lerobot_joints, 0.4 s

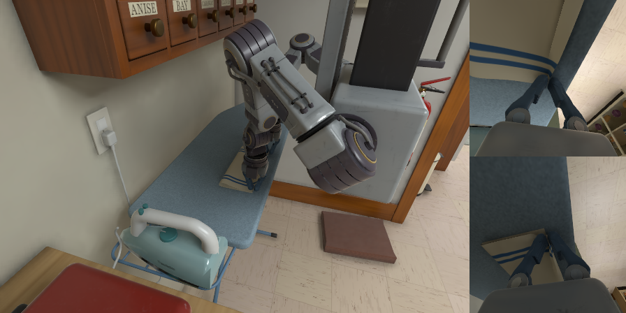R joints 115 41 52 133 62 0 80, 279 -199 899, 0 0 -100, -99 -10 0, 1. L joints 132 -12 44 123 25 -12 -50, 256 32 898, 0 0 -100, -99 -10 0, 1. Torso joints 494. Base. Camera 54 636 1412, 34 -77 -54, -91 -41 0
{"right_j1.pos": 115.2, "right_j2.pos": 41.2, "right_j3.pos": 52.2, "right_j4.pos": 133.4, "right_j5.pos": 62.5, "right_j6.pos": -0.1, "right_j7.pos": 80.0, "right_grip.pos": 2, "left_j1.pos": 132.2, "left_j2.pos": -12.3, "left_j3.pos": 44.3, "left_j4.pos": 123.0, "left_j5.pos": 25.2, "left_j6.pos": -11.9, "left_j7.pos": -49.9, "left_grip.pos": 2, "t1.pos": 493.7, "forward.pos": 0.0, "left.pos": 0.0, "turn_left.pos": 0.0}

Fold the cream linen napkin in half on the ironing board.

{"right_j1.pos": 115.1, "right_j2.pos": 41.1, "right_j3.pos": 52.3, "right_j4.pos": 133.4, "right_j5.pos": 62.4, "right_j6.pos": -0.1, "right_j7.pos": 80.1, "right_grip.pos": 20, "left_j1.pos": 132.1, "left_j2.pos": -12.2, "left_j3.pos": 44.3, "left_j4.pos": 123.2, "left_j5.pos": 25.3, "left_j6.pos": -11.7, "left_j7.pos": -50.0, "left_grip.pos": 20, "t1.pos": 493.7, "forward.pos": -0.2, "left.pos": 0.0, "turn_left.pos": 0.0}
